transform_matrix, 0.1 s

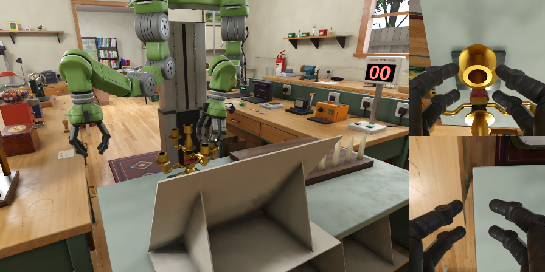R 372 -509 1030, 0 0 -100, 0 100 0, 29, tips 18 -23 147, 18 22 147, -18 22 147, -18 -22 147. L 427 -127 1006, 3 -24 -97, 100 9 1, 42, tips 18 29 146, 18 -29 146, -18 -28 147, -18 28 146. Base. Camera 1176 -513 1321, -85 42 -33, 45 89 -2
right matrix: -1.000 0.000 -0.002 0.372 0.000 1.000 0.000 -0.509 0.002 0.000 -1.000 1.030; gripper: 0.029; thumb: 0.018 -0.023 0.147; index: 0.018 0.022 0.147; middle: -0.018 0.022 0.147; ring: -0.018 -0.022 0.147
left matrix: -0.082 0.996 0.033 0.427 0.967 0.087 -0.241 -0.127 -0.243 0.012 -0.970 1.006; gripper: 0.042; thumb: 0.018 0.029 0.146; index: 0.018 -0.029 0.146; middle: -0.018 -0.028 0.147; ring: -0.018 0.028 0.146
base: 0.000 0.000 0.000

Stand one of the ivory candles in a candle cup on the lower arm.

right matrix: -1.000 0.000 -0.002 0.372 0.000 1.000 -0.001 -0.509 0.002 -0.001 -1.000 1.030; gripper: 0.030; thumb: 0.018 -0.023 0.146; index: 0.018 0.023 0.147; middle: -0.018 0.023 0.147; ring: -0.018 -0.023 0.147
left matrix: -0.081 0.996 0.034 0.431 0.967 0.087 -0.241 -0.122 -0.243 0.013 -0.970 1.035; middle: -0.018 -0.028 0.146
